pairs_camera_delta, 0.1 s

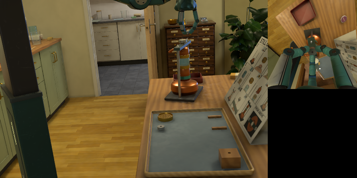R 243 -270 1417, 8 95 30, 45 24 -86, 20, tips 0 -18 152, 16 9 152, -15 9 152. Base. Camera 484, -9 -95 -30

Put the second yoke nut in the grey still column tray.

position x=-4 y=+2 z=-15 rotation rx=+0.8 ry=+8.6 rz=+2.7 grip=-15 thumb thumb_x=+0 thumb_y=+11 thumb_z=-5 index index_x=-16 index_y=-10 index_z=-9 middle middle_x=+15 middle_y=-8 middle_z=-8 | base forward=+0 left=+0 turn_left=+0.0
